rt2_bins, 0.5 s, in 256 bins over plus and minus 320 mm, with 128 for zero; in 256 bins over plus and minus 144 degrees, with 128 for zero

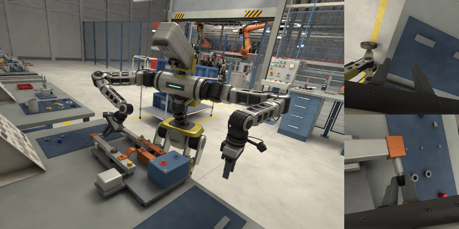R 336 -304 70, 23 -54 -81, -22 -84 50, 15. L 389 413 167, 0 0 -100, 100 -9 0, 45. Base. Camera 1031 489 588, -83 -44 -34, -50 86 10

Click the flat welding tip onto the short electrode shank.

0 128 128 128 129 132 126 255 128 128 128 128 128 128 150 128 128 128
